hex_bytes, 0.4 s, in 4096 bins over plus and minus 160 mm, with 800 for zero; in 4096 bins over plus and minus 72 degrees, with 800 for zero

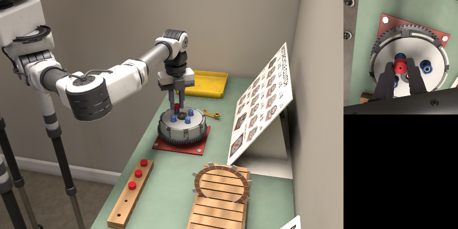R 0 569 975, 0 100 0, 97 0 26, 20. Base. Camera 685, -2 53 85, 100 3 0

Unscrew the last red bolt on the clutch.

80A7FF7F2806803257FFE800800800
